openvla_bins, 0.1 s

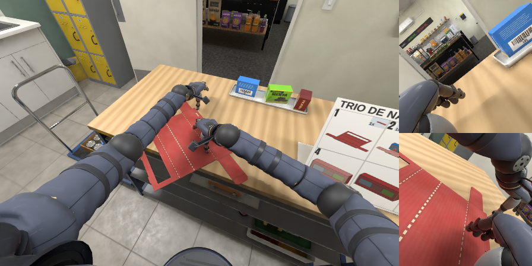R 7 22 692, -10 48 87, -41 -82 40, 96, tips 17 -13 123, 21 106 124, 4 106 125, -13 107 122, -28 104 102. L 13 -179 857, 18 32 93, -40 89 -23, 96, tips 16 12 123, 21 -106 124, 4 -106 125, -13 -107 122, -28 -104 102. Base. Head 10 49. Camera 1463, 0 -66 -75

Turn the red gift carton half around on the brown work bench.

128 128 128 128 128 128 255 127 128 128 128 128 128 128 128 128 128 128 128 128 128 128 115 131 126 128 128 128 255 127 128 128 128 128 128 128 128 128 128 128 128 128 128 128 128 128 128 128 128
